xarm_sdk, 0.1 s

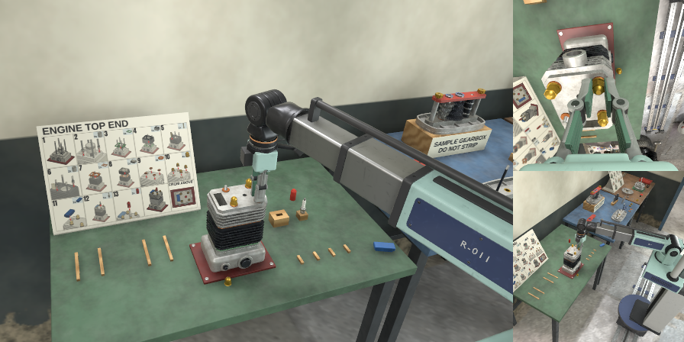R 688 237 227, 0 0 -100, -100 7 0, 15. Base. Camera -109 606 850, 77 -35 -54, -36 -93 8
arm.set_servo_cartesian([688.2, 236.7, 227.5, 180.0, 0.1, -94.1])
arm.set_gripper_position(130)
base.move(0.0, 0.0, 0.0)

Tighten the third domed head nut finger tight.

arm.set_servo_cartesian([688.1, 236.7, 227.5, 180.0, 0.1, -94.8])
arm.set_gripper_position(264)
